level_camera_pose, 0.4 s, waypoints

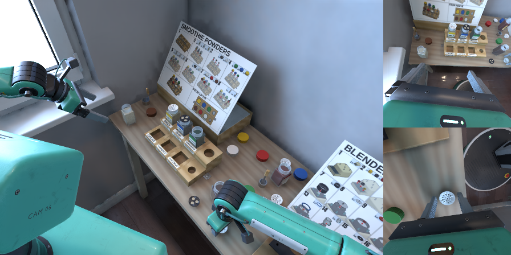R 115 806 284, 0 100 0, -77 0 -64, 53. L -293 557 570, 52 79 33, 53 0 -85, 110. Base. Camera 1624, 2 75 66, 100 -2 0
R529701321500600500423500436053 L427639393552579533553500415110 B500500500

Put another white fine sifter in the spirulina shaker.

R529702321500600500423500436047
